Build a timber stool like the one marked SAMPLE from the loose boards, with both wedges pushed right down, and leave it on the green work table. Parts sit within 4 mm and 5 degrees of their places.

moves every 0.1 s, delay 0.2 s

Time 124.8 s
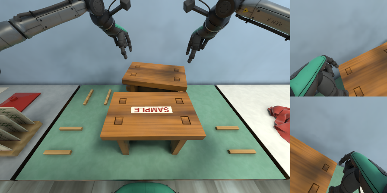C544 R552550370486599502516500599047t515504624i515589626m506544574r490540566l479539560e610523282 L482548379526597497484501401047t515496624i515411625m506457574r490460566l479461559e414521291 E500539

hold
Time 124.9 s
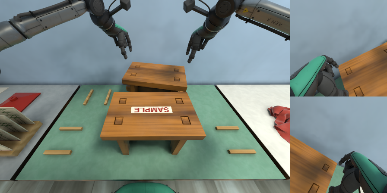C544 R552550370486599502516500599047t515504624i515589626m506544574r490540566l479539560e610523282 L482548379526597497484501401047t515496624i515411625m506457574r490460566l479461559e414521291 E500539

done
